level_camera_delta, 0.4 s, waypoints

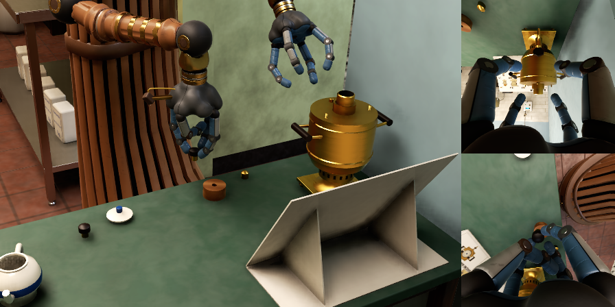R -70 757 1394, 0 100 0, 52 0 86, 0, tips 0 35 122, 21 0 181, 0 32 178, -21 0 181. L 220 640 1618, 30 68 -67, 45 53 72, 95, tips 0 57 179, 57 0 178, 0 -57 179, -57 0 179. Base. Camera 908, 1 48 88, 100 -3 0

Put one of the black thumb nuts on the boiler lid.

R559453502500500500500t500500500i491500496m500500500r508500496 L500500500500500500500t500500500i500500500m500499500r500500500
